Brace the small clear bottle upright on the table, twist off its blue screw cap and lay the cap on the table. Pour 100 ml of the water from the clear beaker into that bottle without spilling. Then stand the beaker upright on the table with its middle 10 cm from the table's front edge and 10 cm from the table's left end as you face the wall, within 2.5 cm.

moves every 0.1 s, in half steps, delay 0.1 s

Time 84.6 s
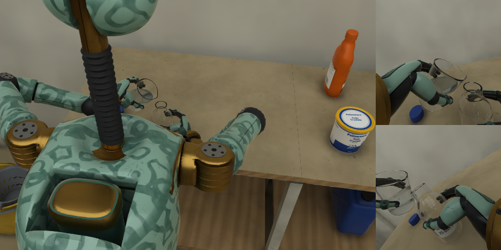C545 R486706465409517539539500592061t514504605i518577605m504578605e544658412 L469687471561572533507536407061t512496604i520423605m506422605e394644425

Lt501474497i500511501m500515499
hold
Lt502471496i499513500m500516498
Lt502467494i499516500m500519497
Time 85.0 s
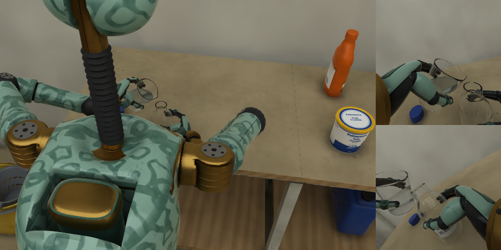C545 R486706465410517539539500592061t514504605i518577605m504578605e543658412 L469687471561572533507536407061t512496604i520422605m505422605e394644425

Lt503465493i499517500m499520497
hold
Lt502467494i499515500m499519497
Lt502469495m500518497
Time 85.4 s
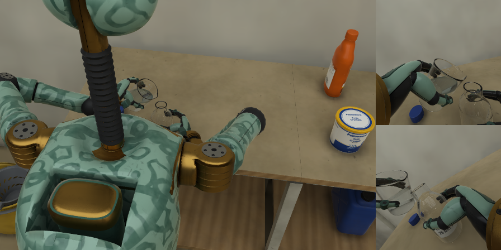C545 R486706465410517539539500592061t514504605i518577605m504578605e543658412 L469687471561572533507536407060t513495604i519423605m505422605e394644425

Lt502473496i500512500m500516498
Lt501476498i500510501m500514499
Lt501479499i500509501m500513499
Lt501481499i500508501m500512499
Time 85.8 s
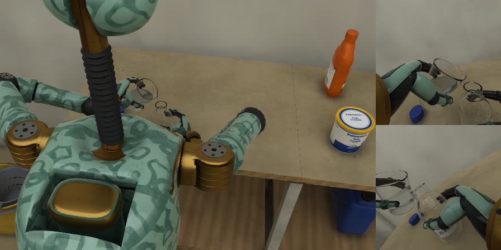C545 R486706465410517539539500592061t514504605i518577605m504578605e543658412 L469687471561572533507536407061t513496604i519422605m505422605e394644425

Lt501477498i500510500m500513498
Lt502466494i500515500m500518497
Lt504455488i499522499m499524495
Lt504456489i499521499
